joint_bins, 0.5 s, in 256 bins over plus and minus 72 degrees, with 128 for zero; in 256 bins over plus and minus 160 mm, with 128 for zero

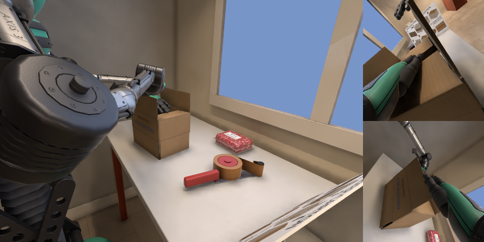R joints 5 51 -31 125 55 -36 -26, 392 -75 242, 36 23 -91, 38 85 37, 29, tips 56 104 74, 26 143 96, 4 154 102, -17 142 101, -40 123 85. L joints 35 25 -34 60 92 -73 -87, 496 114 135, 2 -28 -96, -4 96 -28, 30, tips 55 -104 75, 27 -143 97, 4 -154 101, -17 -142 101, -40 -123 85. Torso joints 441. Base. Camera 39 -647 435, 61 72 -34, 77 -64 1

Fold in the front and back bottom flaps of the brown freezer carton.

114 132 119 118 130 174 121 76 128 128 128 128 128 128 128 128 128 128 128 128 128 128 128 128 128 128 128 128 128 128 77 130 129 128 128 128 128 128 129 129 128 128 128 128 128 128 128 128 128 128
